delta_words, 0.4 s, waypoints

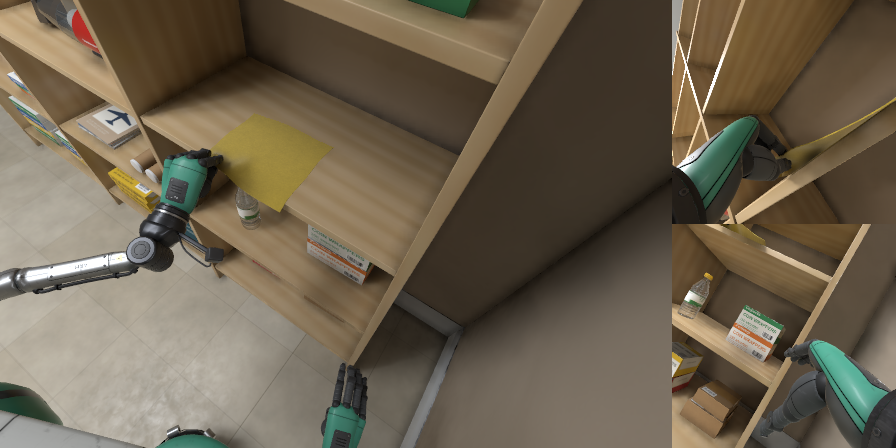R 70 808 99, 8 69 72, 25 -71 66, 96, tips 15 -12 123, 21 106 124, 4 106 125, -13 107 122, -28 104 102. L -201 481 474, 22 36 91, -17 93 -33, 0, tips 11 -41 125, 17 -50 125, 6 -45 63, -10 -43 56, -22 -42 50. Camera 1385, 7 82 57, 100 -8 0

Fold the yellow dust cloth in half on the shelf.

R right 0t500500500i500500500m500500500r500500500l500500500 L right 5 up 16 away 11 tipnear 15 tipleft 8t505486495i503513495m500500501r500500500l500500500
